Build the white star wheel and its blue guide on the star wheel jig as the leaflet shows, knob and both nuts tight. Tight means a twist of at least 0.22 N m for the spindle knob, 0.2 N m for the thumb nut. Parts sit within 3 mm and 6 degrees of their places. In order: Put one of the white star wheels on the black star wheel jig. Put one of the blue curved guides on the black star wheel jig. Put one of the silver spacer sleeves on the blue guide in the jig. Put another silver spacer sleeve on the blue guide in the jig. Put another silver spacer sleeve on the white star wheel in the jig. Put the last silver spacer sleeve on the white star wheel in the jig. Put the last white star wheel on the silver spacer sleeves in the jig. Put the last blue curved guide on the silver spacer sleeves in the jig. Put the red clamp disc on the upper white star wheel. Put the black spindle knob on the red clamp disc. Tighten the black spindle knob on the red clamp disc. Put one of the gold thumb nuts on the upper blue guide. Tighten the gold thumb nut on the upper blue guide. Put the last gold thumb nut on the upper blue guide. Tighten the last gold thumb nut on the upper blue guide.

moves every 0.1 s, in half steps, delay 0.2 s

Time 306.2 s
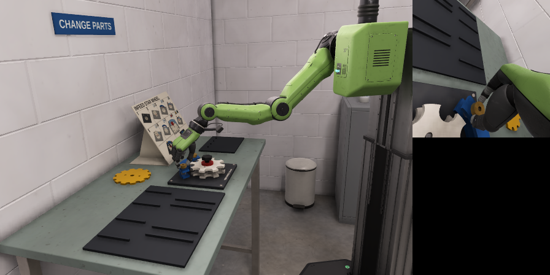C517 R473616534486597518421500438013t515526624i515565626m507544574r490540566e568571558

R498500503483530490500t503527490i505473488m500500497r500500497
R498498503482530492500t505537484i507465482
R498498503481528493500i507467483m500500497r500500497
R500498504482528494500t507536484i507466482m500500497r500500497
R500498504482528494500i507467483m500500497
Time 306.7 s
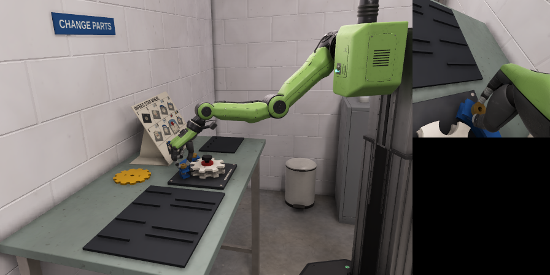C517 R473616534499600503408500461010t513528624i515561625m507544572r490540563e566569560

R499498506481530496500t510536484m500500497r500500497
R499498506480530498500
R500498507480530498500t513536484m500500497r500501497
R500500507480530498500
R499500509479530500500t515535484m500500497
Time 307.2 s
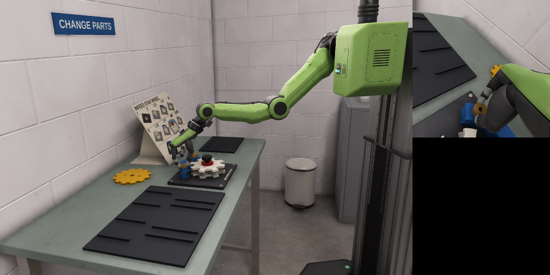C517 R473616534502599484401500488009t508529623i516561625m507544567r490540559e568572561

R500500507478530501500m500500497r500501499
R502500508477530503500
R502500508476530502500
R500500507480524502500t516535484m500501500r499501499
hold
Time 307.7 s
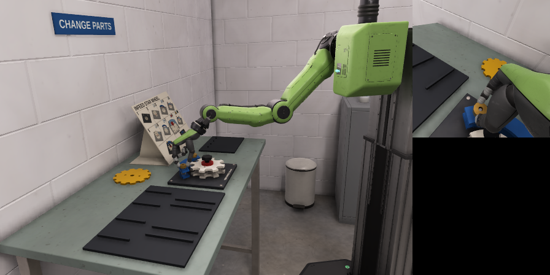C517 R473616534496594467401500511008t509530623i516562625m507544563r490542556e571576562

hold
hold
Rt517535484
hold
R499498506
Rt518536484
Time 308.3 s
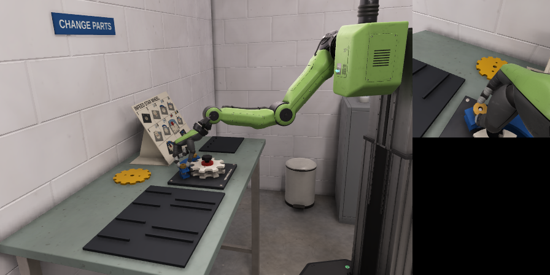C517 R473616534492591460402500521009t509530623i516562625m507545563r489543556e573578563

hold
hold
Rt509519494i502482493
Rt499500500i500499500
Rt499499500i500501500
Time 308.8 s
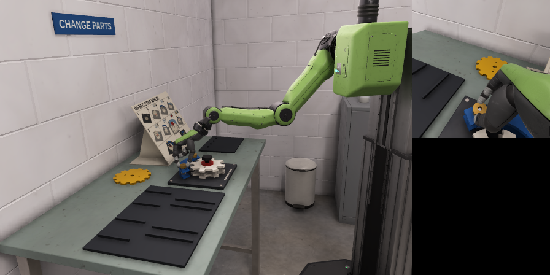C517 R473616534492591460402500521009t511529623i516562625m507545563r489543556e573578563

Rt500498500i500503500
Rt501498500i500503500
Rt502494500i500508500m500500502r500499502
Rt504491500i500509500m500499506r501498506
Rt504494501m500498508r501498508
